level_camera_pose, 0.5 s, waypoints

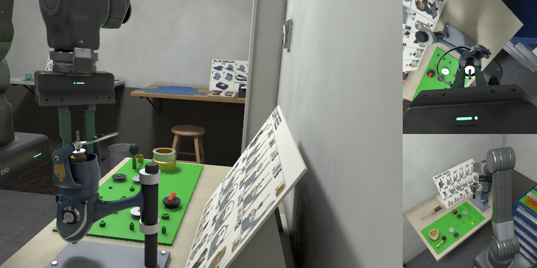R -194 166 531, -1 100 0, -85 0 -53, 22. Base. Camera 373, 1 25 97, 100 -5 0
R451542383499600500415500447022 B500500500

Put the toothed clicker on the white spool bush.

R451542382500600500415500447037
